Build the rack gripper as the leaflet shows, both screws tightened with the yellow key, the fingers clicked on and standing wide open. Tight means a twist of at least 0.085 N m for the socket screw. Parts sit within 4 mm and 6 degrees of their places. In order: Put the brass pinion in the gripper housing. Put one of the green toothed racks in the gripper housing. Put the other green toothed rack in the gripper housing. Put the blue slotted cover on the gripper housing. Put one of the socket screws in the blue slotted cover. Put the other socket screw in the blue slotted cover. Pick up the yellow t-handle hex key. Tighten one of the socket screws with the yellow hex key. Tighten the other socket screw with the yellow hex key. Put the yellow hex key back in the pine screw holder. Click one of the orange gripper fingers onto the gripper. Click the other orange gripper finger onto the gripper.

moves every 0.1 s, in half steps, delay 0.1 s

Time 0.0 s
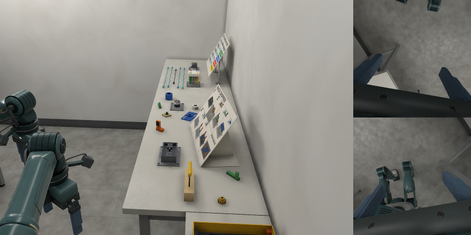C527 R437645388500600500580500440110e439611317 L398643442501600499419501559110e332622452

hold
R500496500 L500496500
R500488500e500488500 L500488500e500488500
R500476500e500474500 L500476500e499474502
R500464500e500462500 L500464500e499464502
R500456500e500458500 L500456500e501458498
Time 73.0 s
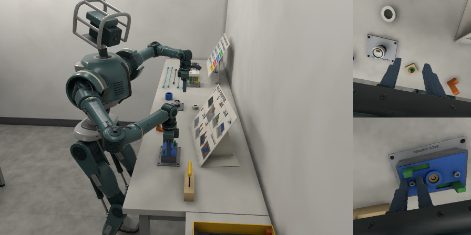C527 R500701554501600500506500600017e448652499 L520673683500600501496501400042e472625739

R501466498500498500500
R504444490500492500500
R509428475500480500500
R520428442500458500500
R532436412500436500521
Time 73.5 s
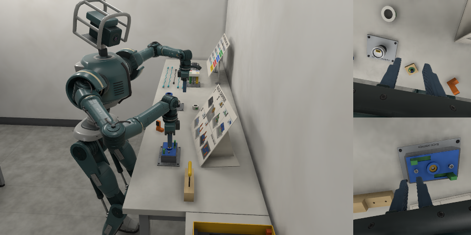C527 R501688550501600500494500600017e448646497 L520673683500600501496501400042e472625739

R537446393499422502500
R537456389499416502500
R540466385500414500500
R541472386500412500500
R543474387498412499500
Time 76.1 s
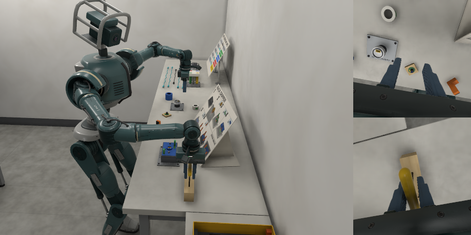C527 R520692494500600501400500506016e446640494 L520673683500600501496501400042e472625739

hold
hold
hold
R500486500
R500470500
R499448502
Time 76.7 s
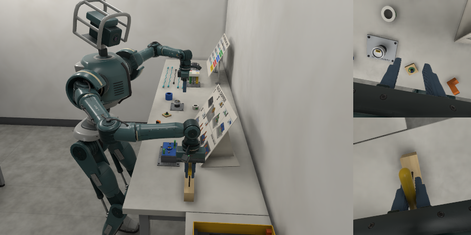C527 R521690494501600501400501506013e446639494 L520673683500600501496501400042e472625739

R497432505500496500500
R492422531500484500500
R485426561500468500500
R477446585499452502500
R473468602501442503500
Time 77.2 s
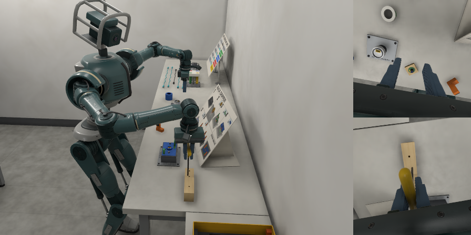C527 R518672503501600500401501489013e446633493 L520673683500600501496501400042e472625739

R473486610502436501500
R470494614502434501500
R468498614502436501500e515488510
R468500617502436501500e522482514 Le500500500
R468502617502434501500
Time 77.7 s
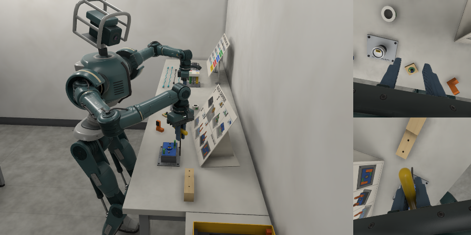C527 R510668532500600500424500435013e448631494 L520672683500600501496501400042e472624739

R468504617501434503500
R469500616500436500500e543484532
R470504611500438500500e545478538
R475510595502446501500
R481518578502456501500
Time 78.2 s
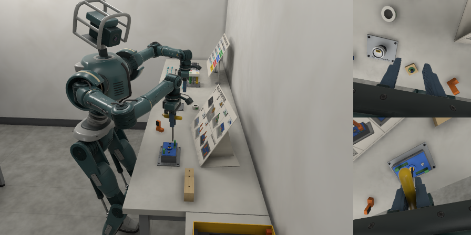C527 R502669563500600500475500403013e458628502 L520672683500600501496501400042e472625739

R487528551502472501500
R492532528500486500500
R496528510501494498500
R500520500
hold
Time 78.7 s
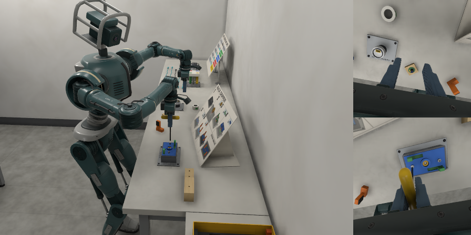C527 R500676573500600500494500400013e464631508 L520673683500600501496501400042e472625739

hold
R500500500
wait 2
R500502500
R500504500500502500500
R499506502499502502500
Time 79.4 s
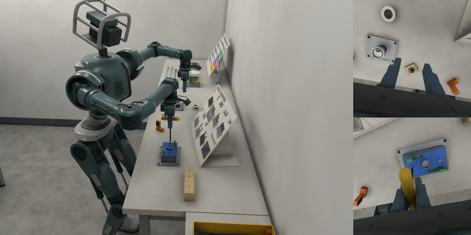C527 R500678572500600501493501400013e464632508 L520673683500600501496501400042e472625739

R499506502
R500506500
R500506500
R500506500
hold
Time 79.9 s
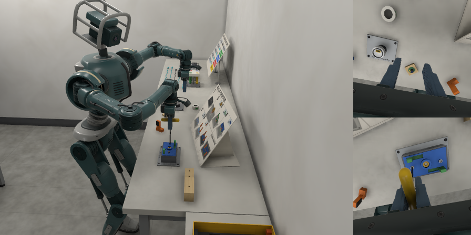C527 R500679572499600500493500400013e464633508 L520673683500600501496501400042e472625739

R500502500
R500500500500506500500
R500500500500536500500
R500500500500568500500
R500500500500584500500
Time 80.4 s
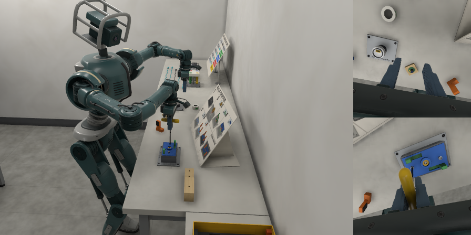C527 R499680573499600500474500403013e464633508 L520673683500600501496501400042e472625739

R499500502500590500500
R499500502500592500500
R499500502500592500500
R498500499500590500500
R498500499502590501500
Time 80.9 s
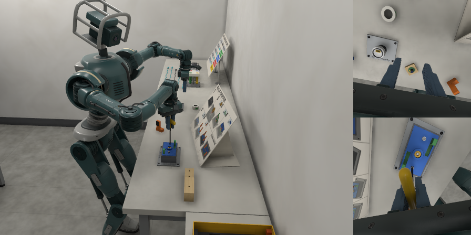C527 R499680574500600500410500456013e464634508 L520673683500600501496501400042e472625739

R500500500502592501500
R499500502499592502500
R499500502499592502500
R500500500500592500500
R500500500500590500500
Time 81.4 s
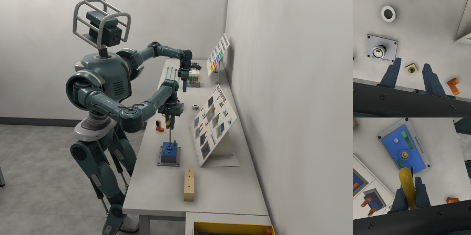C527 R500680574500600500409500540013e464635509 L520673683500600501496501400042e472625739

R500500500500590500500
R500500500500592500500
R500500500500592500500
R500500500500592500500
R500500500500590500500
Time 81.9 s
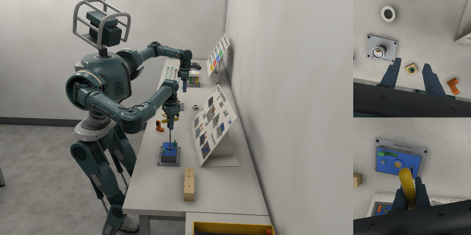C527 R501680575501600500471500596013e464636509 L520673683500600501496501400042e472625739

R500500500500590500500
R500502500502592501500
R500502500502592501500
R499502502500592500500
R499500502500590500500
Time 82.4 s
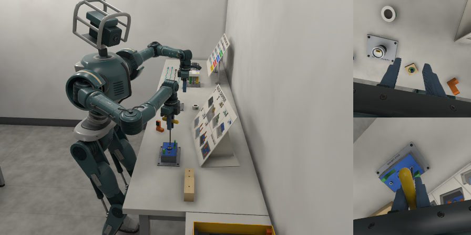C527 R502680574501600499555500584013e464637509 L520673683500600501496501400042e472625739

R498500499502590501500
R498500499502592501500
R499500502502592501500
R499500502500590500500
R500500500500584500500
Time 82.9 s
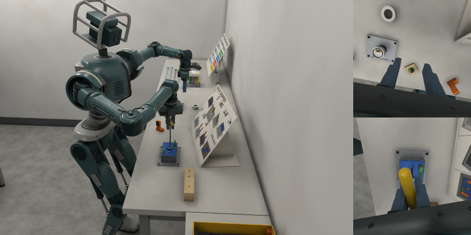C527 R501680573500600499599500513013e464639509 L520673683500600501496501400042e472625739

R500500500502556501500
R500500500502522501500
hold
hold
R499494502
R499488502500494500500e502474497
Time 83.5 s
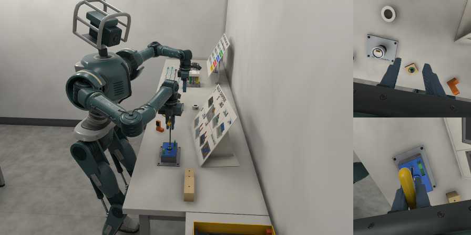C527 R501680572500600499598500479013e464640510 L520673683500600501496501400042e472625739

R499488502500460500500e500468493
R500494500500424500500e499480494
R501498498500402500500
R500500500500394500500
R500500500500390500500
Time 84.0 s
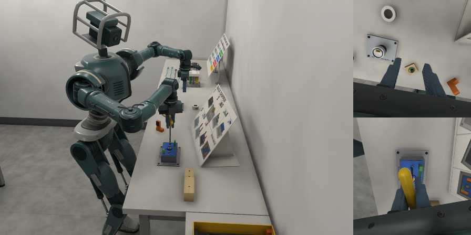C527 R501678573500600499596500528013e464635509 L520673683500600501496501400042e472625739

R500500500500390500500
R500500500500390500500
R500500500500390500500
R500500500500390500500
R500498500500390500500
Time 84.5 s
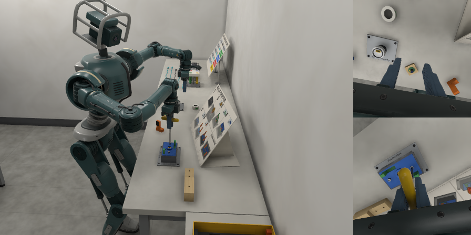C527 R501678574501600500524500597013e464634509 L520673683500600501496501400042e472625739

R499498497500390500500
R499498497500390500500
R500500500500390500500
R502500501500388500500
R502500501500388500500
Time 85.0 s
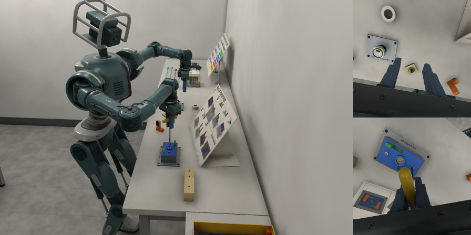C527 R500678574501600500428500570013e464634508 L520673683500600501496501400042e472625739

R500500500500390500500
R500500500502390501500
R500500500502390501500
R500500500500390500500
R500500500500390500500
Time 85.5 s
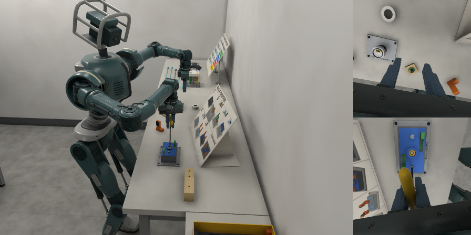C527 R499678574499600501404500472013e464634508 L520673683500600501496501400042e472625739

R500500500500390500500
R500500500500388500500
R500498500500388500500
R500498500500390500500
R500500500500398500500e502488501
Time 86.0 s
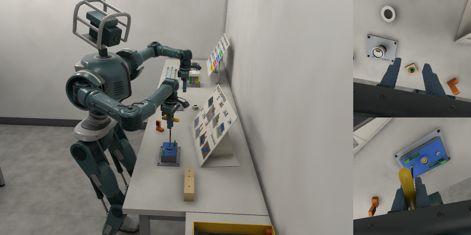C527 R500678572499600500477500403013e464633508 L520673683500600501496501400042e472625739

R499502502500410500500
R500500500500444500500
hold
hold
hold
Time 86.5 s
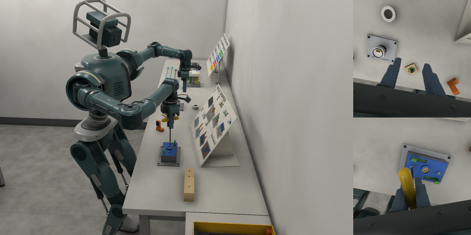C527 R500678572499600500539500408013e464632508 L520673683500600501496501400042e472625739

hold
R500502500
R501504498
R503506499
R500506500
R500506500
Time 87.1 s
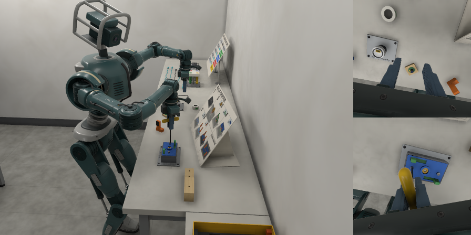C527 R500679572499600500539500408013e464632508 L520673683500600501496501400042e472625739

hold
R500500500
hold
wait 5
R500502500500502500500
hold
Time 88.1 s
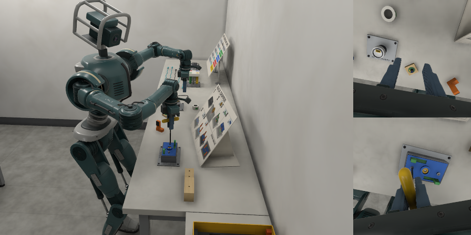C527 R500679572499600500539500408013e464632508 L520673683500600501496501400042e472625739

R500502500500500500500
R499502502
R497502501500498500500
hold
R500502500
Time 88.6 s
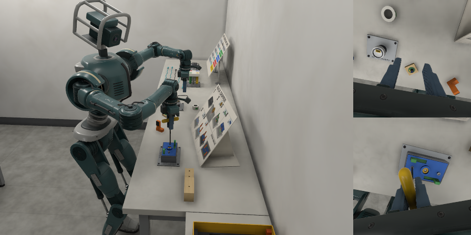C527 R500679572499600499539500408013e464632508 L520673683500600501496501400042e472625739

R502502501
R502502501
R500502500500526500500
R500502500500562500500
R500500500500584500500
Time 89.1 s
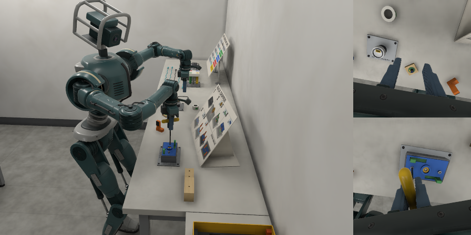C527 R500680572499600500525500403013e464633508 L520673683500600501496501400042e472625739

R501500498500590500500
R499500497500592500500
R498500499500594500500
R498500499498594499500
R498500499498592499500
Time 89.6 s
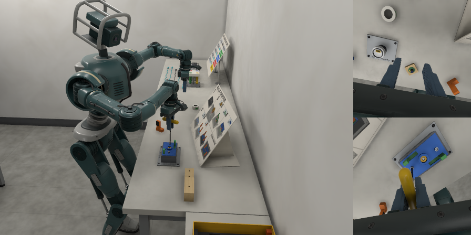C527 R499680573499600501443500418013e464634508 L520673683500600501496501400042e472625739

R500500500500592500500
R500500500499594502500
R498500499499594502500
R498500499500592500500
R498500499500592500500
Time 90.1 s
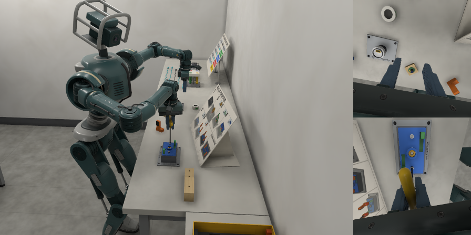C527 R499680574500600501400500492013e463634508 L520673683500600501496501400042e472625739

R500500500499592502500
R499500502499594502500
R499500502500594500500
R497500501500592500500
R500500500500592500500
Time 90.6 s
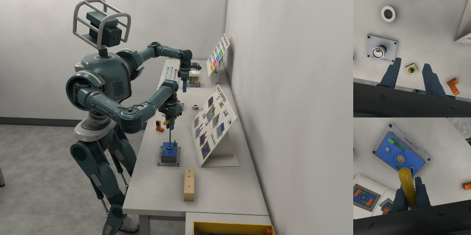C527 R500680574501600501430500572013e463635508 L520673683500600501496501400042e472625739

R500500500499594502500
R500500500499594502500
R500500500500594500500
R499500502500592500500
R500500500500592500500
